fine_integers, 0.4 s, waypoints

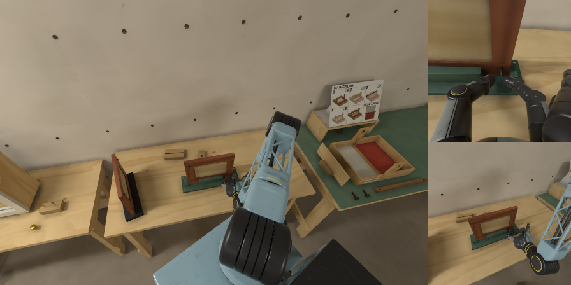R 500 -332 58, 80 -39 -46, -44 -90 0, 14, tips 0 -20 176, 30 125 157, 0 17 178, -30 125 157. Camera 4 156 1179, 54 -39 -74, -59 -81 0
49997,-33221,5813,24411,-5624,14765,1400,0,-1983,17601,3034,12482,15667,0,1747,17797,-3034,12478,15697

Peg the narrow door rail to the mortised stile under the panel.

50172,-32625,5830,24410,-5629,14759,1394,0,-2001,17598,3034,12490,15658,0,1676,17792,-3034,12577,15647
